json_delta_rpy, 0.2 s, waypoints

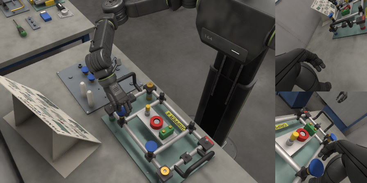R 514 -137 166, 2 1 -100, 4 100 1, 49, tips 12 8 104, 20 69 105, 6 70 105, -9 35 52, -18 33 48. L 435 508 234, 0 0 -100, -64 77 0, 32, tips 12 -17 104, 20 -61 106, 5 -62 105, -8 -34 55, -18 -33 50. Base. Camera 891 315 943, -47 -46 -76, -71 70 1

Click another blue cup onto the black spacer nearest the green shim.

{"right": {"position": {"x": 0.5, "y": -18.5, "z": 10.5}, "rotation": {"roll": -0.6, "pitch": 0.9, "yaw": -0.8}, "grip": 0.62, "thumb": {"thumb_x": 0.0, "thumb_y": 1.0, "thumb_z": 0.0}, "index": {"index_x": 0.0, "index_y": 0.6, "index_z": 0.0}, "middle": {"middle_x": 0.0, "middle_y": 0.6, "middle_z": 0.0}, "ring": {"ring_x": 0.0, "ring_y": 0.0, "ring_z": 1.5}, "little": {"little_x": 0.5, "little_y": 0.0, "little_z": 0.5}}, "left": {"position": {"x": -0.1, "y": -0.1, "z": 0.1}, "rotation": {"roll": 0.1, "pitch": 0.0, "yaw": 0.0}}, "base": {"forward": 0.0, "left": -0.1, "turn_left": 0.0}}
